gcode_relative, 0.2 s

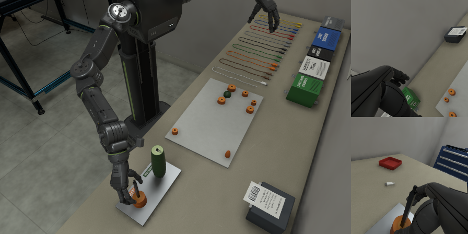R 624 -600 95, 40 22 -89, 48 -88 0, 57, tips 13 4 105, 20 74 105, 5 74 105, -8 34 55, -18 34 49. L 566 107 371, 0 0 -100, -100 0 0, 81, tips 13 10 103, 18 -89 104, 3 -90 105, -11 -90 102, -24 -88 86. Base. Camera 951 -752 828, -47 47 -75, 71 70 0

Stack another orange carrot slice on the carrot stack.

T1 G91 G1 X0.2 Y-0.6 Z48.3 A0.0 B0.0 C0.0 S56.9
T1 M100 (ring) 0.0 0.0 1.3
T1 M100 (little) 0.9 -0.9 1.3
